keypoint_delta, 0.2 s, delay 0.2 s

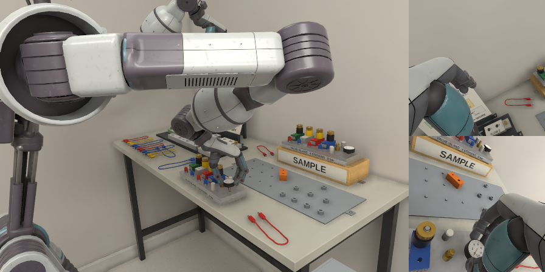R 53 449 963, 3 100 -2, 100 -3 0, 31, tips 21 31 153, 33 83 154, 9 83 154. L 50 46 1351, 0 100 0, -79 0 -62, 119, tips 22 14 152, 30 -130 154, 6 -130 154. Camera 1372, -2 29 96, 100 7 0

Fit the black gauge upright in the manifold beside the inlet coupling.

R500504501514499499485500499t500514497i499494499m499494498 L500500500
